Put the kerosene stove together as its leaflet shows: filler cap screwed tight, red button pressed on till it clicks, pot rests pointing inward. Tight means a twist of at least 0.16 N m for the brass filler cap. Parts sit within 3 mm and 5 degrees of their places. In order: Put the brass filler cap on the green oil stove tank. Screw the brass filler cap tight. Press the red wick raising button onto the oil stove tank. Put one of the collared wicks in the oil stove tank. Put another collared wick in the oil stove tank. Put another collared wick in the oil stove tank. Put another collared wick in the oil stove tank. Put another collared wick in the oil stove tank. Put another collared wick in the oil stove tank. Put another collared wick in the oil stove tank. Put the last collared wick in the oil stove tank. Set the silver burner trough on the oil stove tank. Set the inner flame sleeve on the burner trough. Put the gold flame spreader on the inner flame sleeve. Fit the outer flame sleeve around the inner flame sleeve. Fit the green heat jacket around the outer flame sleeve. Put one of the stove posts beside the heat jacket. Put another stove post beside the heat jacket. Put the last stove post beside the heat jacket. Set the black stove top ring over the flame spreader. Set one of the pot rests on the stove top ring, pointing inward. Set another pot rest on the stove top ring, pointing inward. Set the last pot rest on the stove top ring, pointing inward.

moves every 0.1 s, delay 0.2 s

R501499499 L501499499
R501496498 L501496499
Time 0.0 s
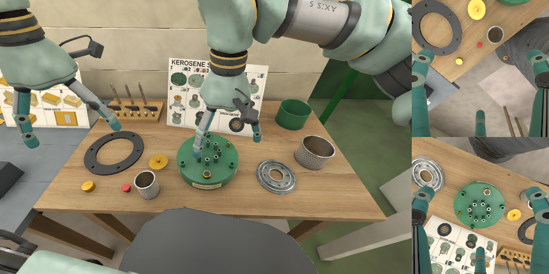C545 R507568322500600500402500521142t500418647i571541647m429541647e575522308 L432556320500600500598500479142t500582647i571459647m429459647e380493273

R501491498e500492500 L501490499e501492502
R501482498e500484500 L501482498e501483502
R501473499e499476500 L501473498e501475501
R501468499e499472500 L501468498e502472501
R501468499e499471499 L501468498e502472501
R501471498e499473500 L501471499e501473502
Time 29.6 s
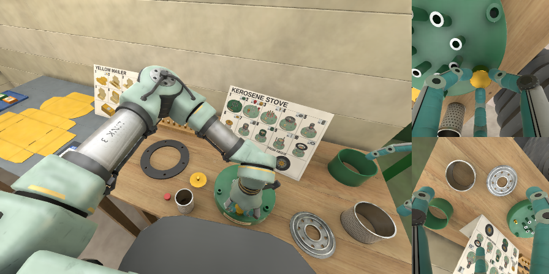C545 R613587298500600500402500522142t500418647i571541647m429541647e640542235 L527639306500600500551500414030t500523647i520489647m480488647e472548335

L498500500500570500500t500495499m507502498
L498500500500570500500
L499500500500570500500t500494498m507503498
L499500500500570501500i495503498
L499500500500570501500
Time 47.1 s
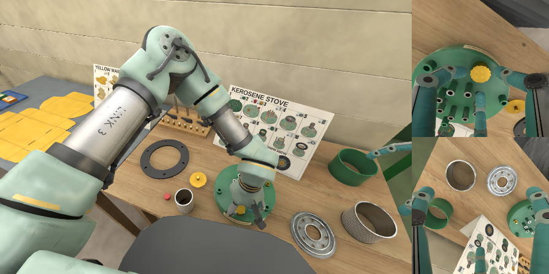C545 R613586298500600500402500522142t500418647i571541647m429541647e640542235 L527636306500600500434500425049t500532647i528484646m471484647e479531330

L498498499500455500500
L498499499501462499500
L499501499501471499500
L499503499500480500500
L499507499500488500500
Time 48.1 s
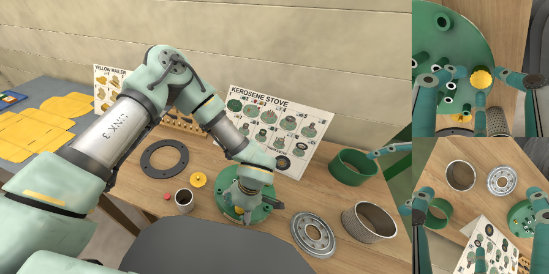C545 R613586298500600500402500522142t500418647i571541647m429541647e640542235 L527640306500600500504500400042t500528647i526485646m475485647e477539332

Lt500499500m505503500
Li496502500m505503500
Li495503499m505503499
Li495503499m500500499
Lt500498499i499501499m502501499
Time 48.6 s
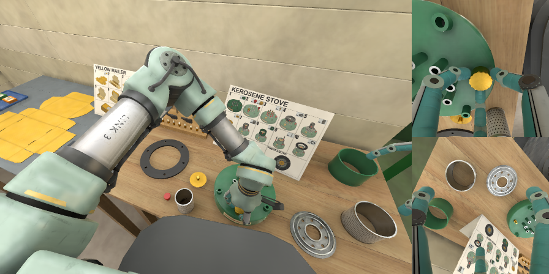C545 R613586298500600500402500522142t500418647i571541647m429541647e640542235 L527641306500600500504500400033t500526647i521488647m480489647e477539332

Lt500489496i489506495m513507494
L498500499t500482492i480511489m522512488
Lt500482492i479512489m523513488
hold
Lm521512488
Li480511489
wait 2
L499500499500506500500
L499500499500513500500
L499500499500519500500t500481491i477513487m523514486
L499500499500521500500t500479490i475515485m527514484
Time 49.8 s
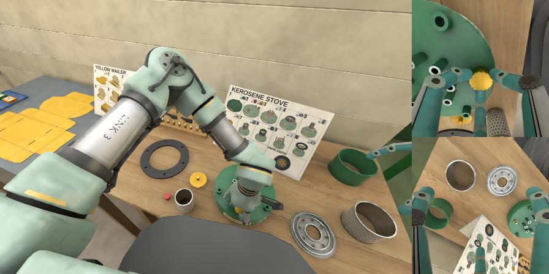C545 R613586298500600500402500522142t500418647i571541647m429541647e640542235 L526641306500600500501500400029t500524646i519489646m481490646e477539332

L499500499500521500500t500477488i473517482m530515481
L499499499500521500500t500477489
L499499500500521500500
L499500500500521500500i475519483m531513481
L499500500500517500500
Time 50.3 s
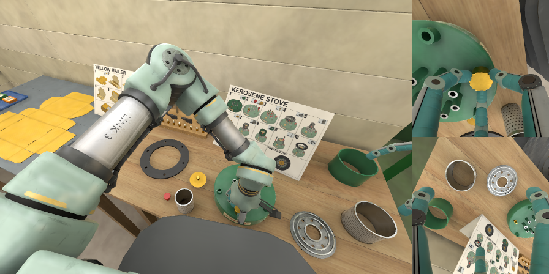C545 R613586298500600500402500522142t500418647i571541647m429541647e640542235 L527641306500600500472500404028t500523646i517487646m480492646e479537331

L498500500500512500500i477521483m532510481
L498500500500509499500
L499500500500508499500
L499500499500508500500i477523483m533509481
L499500499500508500500
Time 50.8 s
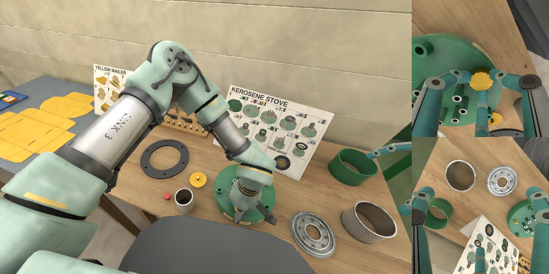C545 R613586298500600500402500522142t500418647i571541647m429541647e640542235 L527641306500600500453500412028t500523646i517486646m480493646e479537331

L499499499500499500500
Li478524482m533509481
hold
hold
hold
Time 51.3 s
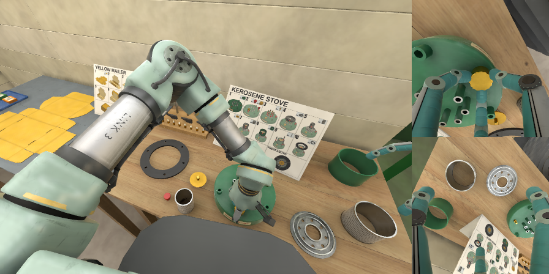C545 R613586298500600500402500522142t500418647i571541647m429541647e640542235 L527641306500600500451500413028t500524646i517487646m481490646e479536331

L499499499t500481492i479518486m525511486
L499498499t500493497i493508496m510504496
Lt500501500i501500500m499500500
L499497499t500502500i502499500m499499500
Lt500503500i503499500m498498500
L499496499t500503500i503499500m497498500
L498489499t500507500i507497500m492495500
L498480500t500504500i507498500m493496500
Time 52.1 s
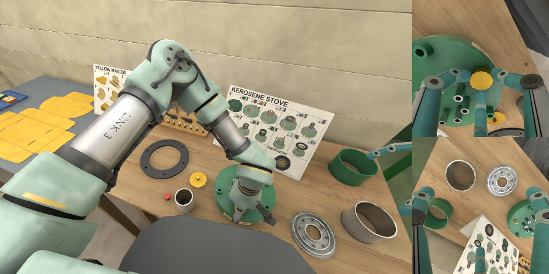C545 R613586298500600500402500522142t500418647i571541647m429541647e640542235 L527640306500600500451500413034t500527646i520486646m479489646e479536331

L496468508
L492462520500498500500i501501500m501500500
L486465539500496500500t500495499i494505498m508504498
L481475556500494500500t500498500i499501500m502500500
L477487567500493499500t500493498i492505497m508504497
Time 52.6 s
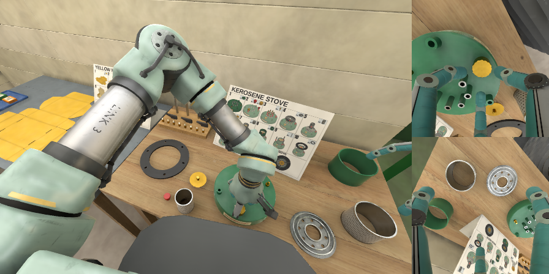C545 R613586298500600500402500522142t500418647i571541647m429541647e640542235 L525630310500600500452500412046t500532646i527484646m473485646e472527331

L474497571500493500500t500501501i502499501m497498501
L468503570500492500500
L461506565500491500500
L449507552501489500500
L440508535501488500500e448512505
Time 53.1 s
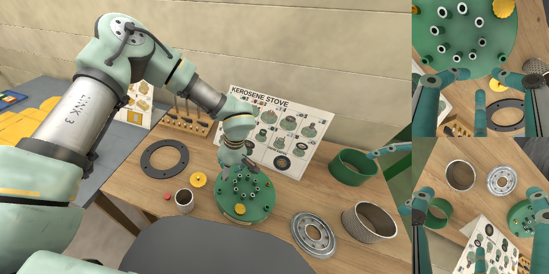C545 R613586298500600500402500522142t500418647i571541647m429541647e640542235 L516626339500600500461500408041t500529646i524486646m475486646e455529336

L432508511501488500500e438510501
L429508489500489500500e429514497
L431507469500490500500e428515492
L435507457500491500500e428516487
L440510450500492500500e434519484
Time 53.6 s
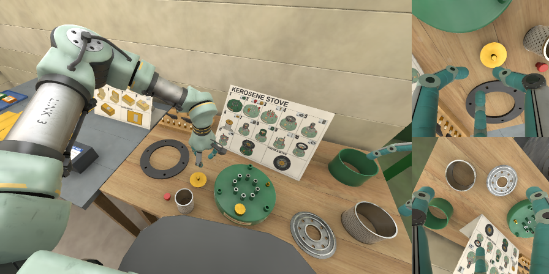C545 R613586298500600500402500522142t500418647i571541647m429541647e640542234 L490630348500600500477500403043t500530647i525485646m474485647e428533336

L444515449500493500500e438526481
L452524454500494500500e447535482
L461532463500495500500e458541484
L475531476
L486526487
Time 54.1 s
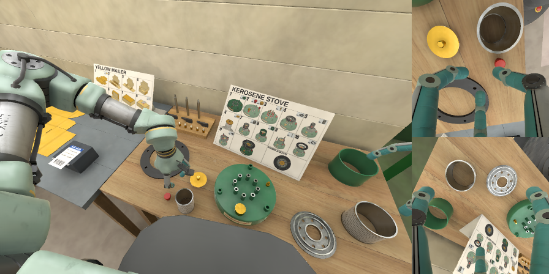C545 R613586298500600500402500522142t500418647i571541647m429541647e641542235 L465637329501600500488500401043t500530647i525485646m474485647e402545329

L495515494
hold
hold
hold
hold
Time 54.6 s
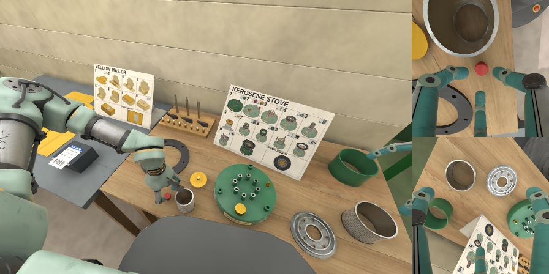C545 R613586298500600500402500522142t500418647i571541647m429541647e641542235 L461646325501600500490500400043t500530647i525485646m474485647e399551328

L499507498500499500500
L500515497
L500520497
L500520498
L499514499500500500500
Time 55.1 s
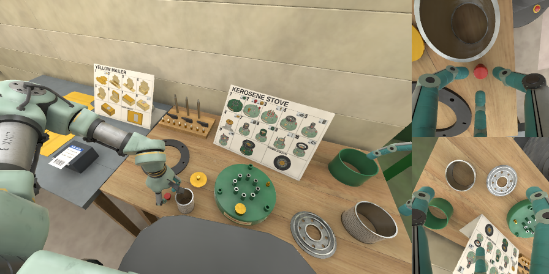C545 R613586298500600500402500522142t500418647i571541647m429541647e641542235 L461650324501600500491500400043t500530647i525485646m474485647e400554328

L499509499
hold
hold
hold
Lt500495500i497502500m503502500
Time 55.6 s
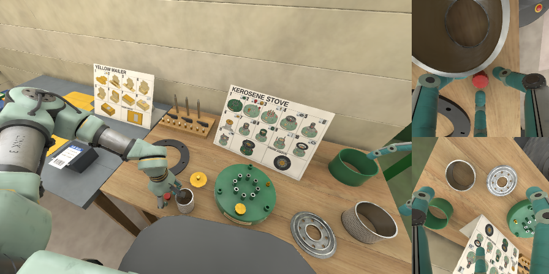C545 R613586298500600500402500522142t500418647i571541647m429541647e641542235 L461654324500600500491500400043t500530647i525485646m474485647e401557329

Lm504502500
Lt500495500i496502500m504502500
Lt500495500i496502500m504502500
Lt500495500m504503500
Lt500495500i497502500m504503500
Lt500495500i496502500m504503500
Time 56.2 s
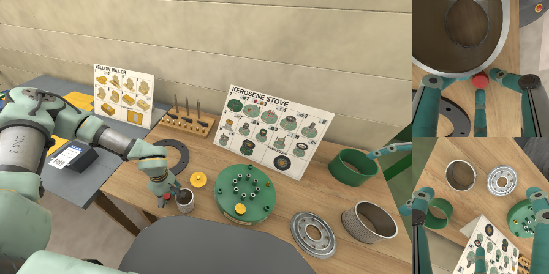C545 R613586298500600500402500522142t500418647i571541647m429541647e641542235 L461654324500600500491500400032t500523647i521488646m479487647e401557329

Lt500495500m504502500
Lt500495500i496502500m504502500
Lt500499500i499500500m501500500
Lt500492496i490506495m511506494
Lt500484491i480512488m520512487
